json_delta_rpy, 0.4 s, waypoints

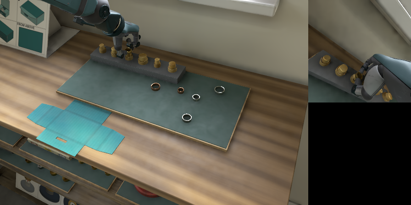R 696 22 51, 0 0 -100, 100 1 0, 8, tips 17 30 106, 18 63 107, 7 43 65. Camera 170 -525 584, 53 46 -71, 62 -79 -5

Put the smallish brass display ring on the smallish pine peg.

{"arm": {"position": {"x": 0.1, "y": 0.2, "z": -1.8}, "rotation": {"roll": 0.1, "pitch": 0.0, "yaw": 0.1}, "grip": 0.06, "thumb": {"thumb_x": -0.2, "thumb_y": 0.6, "thumb_z": -1.1}, "index": {"index_x": 0.6, "index_y": -3.8, "index_z": -1.7}, "middle": {"middle_x": 0.0, "middle_y": 0.0, "middle_z": -0.1}}}
